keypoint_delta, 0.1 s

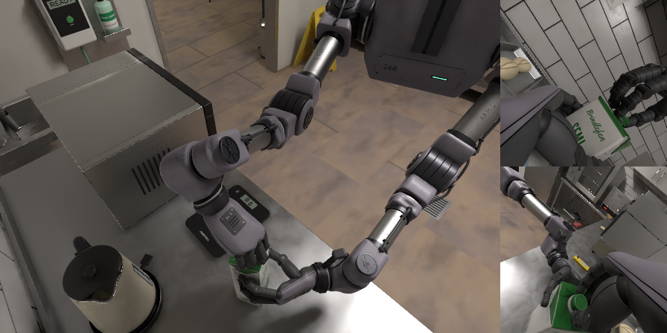R -31 572 289, 0 100 0, 79 0 -61, 25, tips 15 26 124, 22 66 126, 5 66 125, -12 59 122, -31 59 109. L -25 643 285, -85 -14 51, 51 0 86, 62, tips 16 -8 124, 24 -84 125, 5 -85 125, -14 -85 122, -36 -83 109. Base. Camera 812, -4 74 67, 100 5 0

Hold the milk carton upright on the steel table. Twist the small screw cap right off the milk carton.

R500500500500500521500500479t500491500i501510499m500509500r499513500l498510500 L500500500492500486507500512t503455489i498527495m500516497r500508500l499505501
